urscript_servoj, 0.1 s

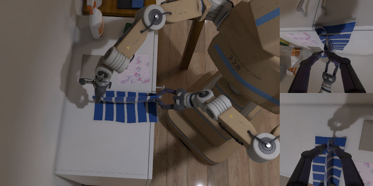R joints 114 21 -128 49 -63 24 -105, 605 -361 99, 30 -4 -95, -65 -74 -18, 0, tips 0 -6 147, 0 9 148. L joints 92 -5 -92 92 -43 -29 35, 410 -183 98, 38 -68 -63, 79 59 -15, 0, tips 0 3 147, 0 -12 148. Torso joints 400. Camera 755 81 1331, -23 -26 -94, -75 67 0
servoj([1.9861, 0.3692, -2.2420, 0.8519, -1.1024, 0.4174, -1.8341]) # right
rq_move(255) # right
set_thumb([0.000, -0.006, 0.147]) # right
set_index([0.000, 0.009, 0.148]) # right
servoj([1.6039, -0.0844, -1.6081, 1.6084, -0.7425, -0.4990, 0.6111]) # left
rq_move(255) # left
set_thumb([0.000, 0.003, 0.147]) # left
set_index([0.000, -0.012, 0.148]) # left
set_torso([0.400])

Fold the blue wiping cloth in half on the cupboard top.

servoj([1.9892, 0.3617, -2.3034, 0.7926, -1.1518, 0.5199, -1.8967]) # right
set_thumb([0.000, 0.009, 0.140]) # right
set_index([0.000, -0.013, 0.138]) # right
servoj([1.5528, -0.0626, -1.6493, 1.6309, -0.5738, -0.4848, 0.4937]) # left
set_thumb([0.000, -0.010, 0.140]) # left
set_index([0.000, 0.009, 0.138]) # left
set_torso([0.401])
